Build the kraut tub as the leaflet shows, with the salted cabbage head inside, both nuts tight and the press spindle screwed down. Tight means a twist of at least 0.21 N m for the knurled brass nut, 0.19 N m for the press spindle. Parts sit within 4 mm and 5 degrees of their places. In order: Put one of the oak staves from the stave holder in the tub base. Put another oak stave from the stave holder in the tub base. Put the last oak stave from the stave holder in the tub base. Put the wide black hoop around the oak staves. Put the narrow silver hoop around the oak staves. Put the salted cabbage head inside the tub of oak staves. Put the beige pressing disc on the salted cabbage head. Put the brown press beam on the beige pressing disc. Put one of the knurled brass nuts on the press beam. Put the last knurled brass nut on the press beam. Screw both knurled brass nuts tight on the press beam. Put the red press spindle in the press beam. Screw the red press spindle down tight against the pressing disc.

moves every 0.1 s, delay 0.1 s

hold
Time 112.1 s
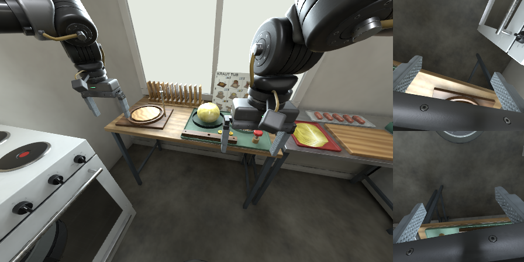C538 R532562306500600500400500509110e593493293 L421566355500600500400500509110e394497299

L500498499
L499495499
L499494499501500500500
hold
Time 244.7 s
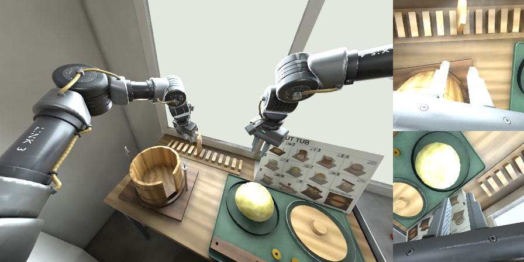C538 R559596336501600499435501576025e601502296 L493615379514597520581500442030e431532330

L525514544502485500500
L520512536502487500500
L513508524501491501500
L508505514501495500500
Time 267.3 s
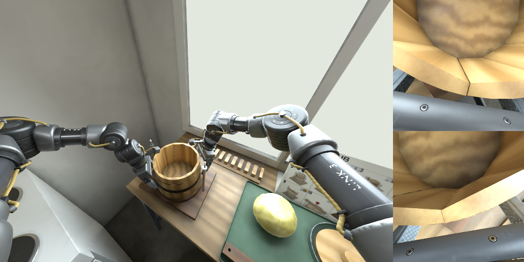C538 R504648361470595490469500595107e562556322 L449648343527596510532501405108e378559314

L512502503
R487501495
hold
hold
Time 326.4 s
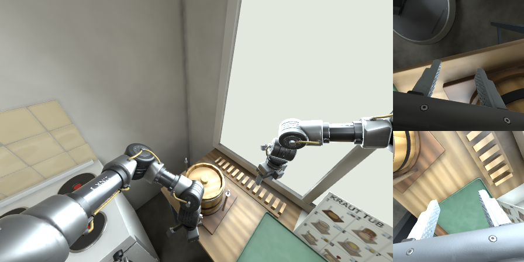C538 R582644335500600500594500534063e621543303 L495692296499600499471500596055e447595325

R520493494 L516511487500493499500
R509496498500501499500 L507505494500496499500
hold
hold
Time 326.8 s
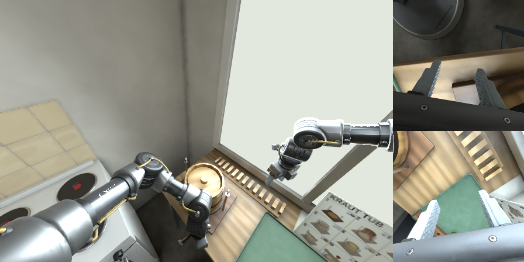C538 R590641333500600501595500532063e629541296 L501697292500600499461501592055e454601321

hold
hold
B500500497
B500500490
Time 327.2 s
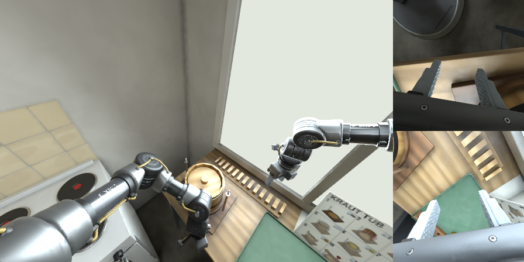C538 R590641332501600501595499532063e629541296 L501697291500600499462501592055e454601320

B500500481
B500500472
R502500499 B500500464
R502500498 B500500456
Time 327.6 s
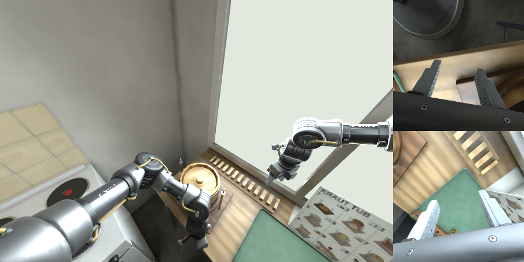C538 R590641332501600500595499532063e628541298 L502697291500600499462501592055e453601320

B500500449
L501499500 B500500443
B500500436
R501500499 L500500500500501500500 B500500431
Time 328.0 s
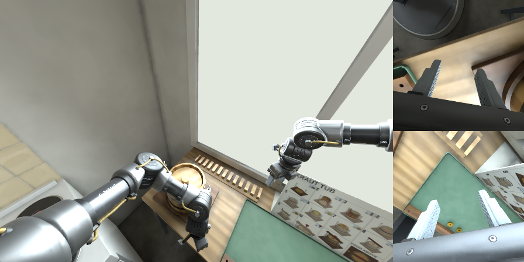C538 R590641332501600501595499532063e627541299 L502697292500600499462501592055e452601319

R501500499 L500500499 B500500426
R501500499 L501500499 B500500422
B500500419
B500500418
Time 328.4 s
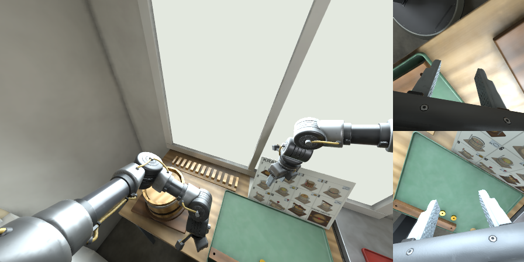C538 R591641332501600501595499532063e627541300 L502697292500600499462501593055e451601319

B500500417
B500500415
B500500415
B500500418
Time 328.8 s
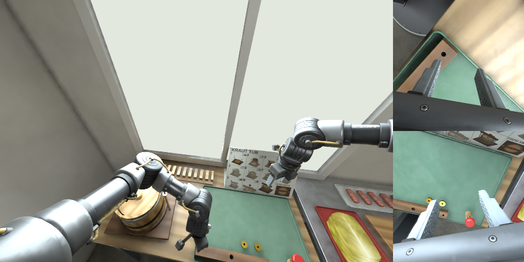C538 R591641332501600501595499532063e627541300 L502697292500600499462501593055e451601319

B500500420
B500500423
B500500428
B500500433
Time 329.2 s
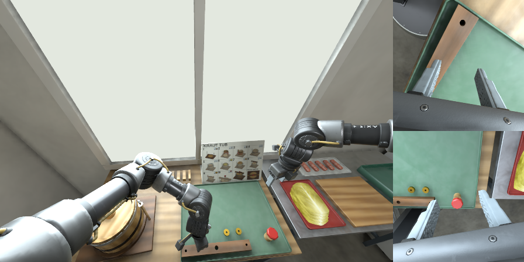C538 R590641332500600501595499532063e627541299 L502697292500600499462501593055e451601319

B500500439
B500500444
L499500500 B500500452
R499500500 B500500460
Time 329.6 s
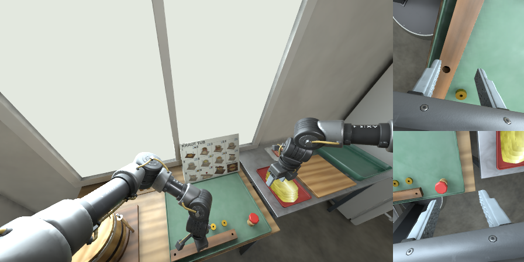C538 R590641332500600501595499532063e628541298 L502697292500600499462501593055e452601320

R498500501 B500500468
B500500475
B500500484
R498499501 L498500500500499500500 B500500492
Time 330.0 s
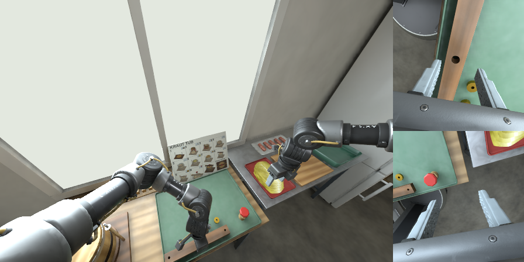C538 R590641332501600501595499532063e628542297 L501697292500600499462501593055e453601320

hold
hold
R500500500 L500500500
hold
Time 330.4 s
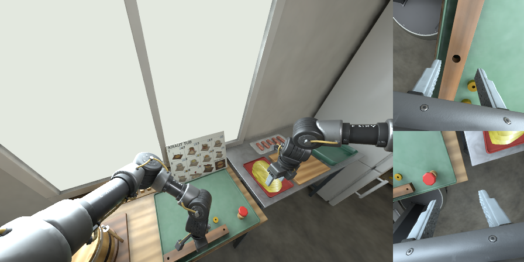C538 R590641333501600501595499532063e629541296 L501697292500600499462501592055e454601320

hold
L501504500
L501509499
L501515498501501500500
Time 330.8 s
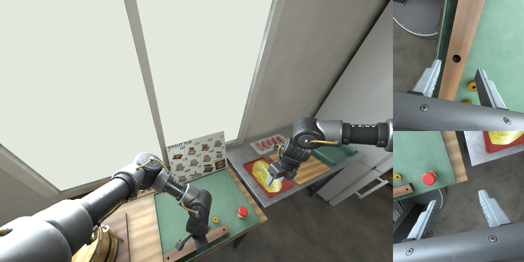C538 R590641333501600501595499532063e629541296 L501698292500600499462501592055e454602320

L502520499
L502517499
L501511499
L501505499
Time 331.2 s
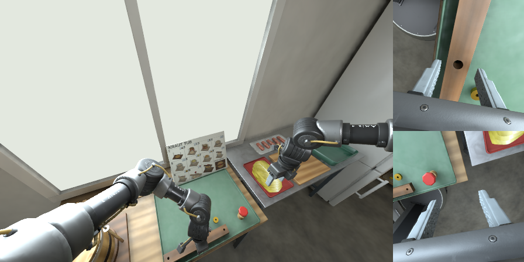C538 R590641333501600501595499532063e629542296 L502705291500600500462500593055e455606317

hold
L500500500
hold
L500501500
L500506500
